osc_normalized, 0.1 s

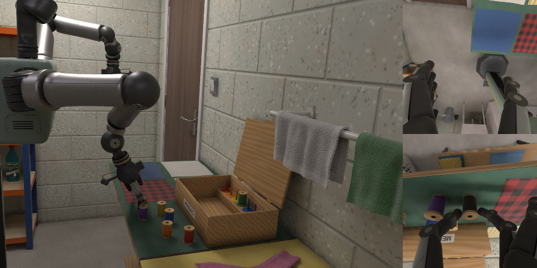R 418 -176 45, 43 0 -90, 0 100 0, 30, tips 0 -24 145, 23 102 129, 0 23 146, -23 103 129. L 374 423 342, 0 0 -100, 0 -100 0, 126, tips 0 76 145, 23 -74 147, 0 -74 147, -23 -74 147. Base. Camera 205 -1332 527, 34 92 -20, 94 -33 6

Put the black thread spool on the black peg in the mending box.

[0.000, 0.000, 0.000, 0.000, 0.000, 0.000, 0.79, 0.000, -0.011, 0.000, 0.000, 0.000, 0.000, 0.000, 0.027, 0.001, 0.000, 0.000, 0.000, 0.000, 0.000, 0.000, 0.000, 0.000, 0.000, -1.00, 0.000, 0.000, 0.000, 0.000, 0.000, 0.000, 0.000, 0.000, 0.000, 0.000, 0.000, 0.000, 0.000, 0.000, 0.000]
